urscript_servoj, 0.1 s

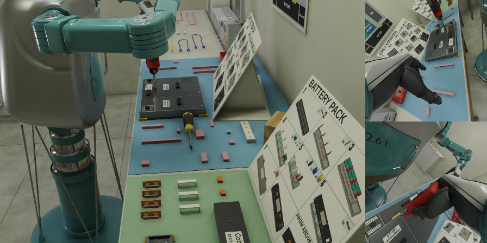R joints 103 34 -86 119 117 -57 -33, 338 -4 197, -4 8 -100, -39 92 9, 34, tips 25 13 124, 20 64 126, 4 61 125. L joints 123 112 -102 132 109 -70 -32, 323 370 169, 0 0 -100, -63 78 0, 61, tips 15 6 124, 15 -96 127, 6 -43 74. Torso joints 249. Base. Camera 402 -1372 624, 2 89 -45, 100 -4 -5
servoj([1.8054, 0.5893, -1.5066, 2.0762, 2.0421, -0.9905, -0.5815]) # right
rq_move(165) # right
set_thumb([0.025, 0.013, 0.124]) # right
set_index([0.020, 0.064, 0.126]) # right
set_middle([0.004, 0.061, 0.125]) # right
servoj([2.1444, 1.9565, -1.7858, 2.3042, 1.8961, -1.2255, -0.5538]) # left
rq_move(94) # left
set_thumb([0.015, 0.006, 0.124]) # left
set_index([0.015, -0.096, 0.127]) # left
set_middle([0.006, -0.043, 0.074]) # left
set_torso([0.249])
set_base([0.000, 0.000, 0.0000])

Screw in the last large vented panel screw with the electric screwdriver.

servoj([1.8075, 0.5886, -1.5062, 2.0759, 2.0431, -0.9917, -0.5790]) # right
rq_move(204) # right
set_thumb([0.019, 0.058, 0.110]) # right
set_index([0.020, 0.034, 0.111]) # right
set_middle([0.004, 0.049, 0.119]) # right
set_index([0.015, -0.099, 0.126]) # left
set_base([0.000, 0.000, 0.0001])
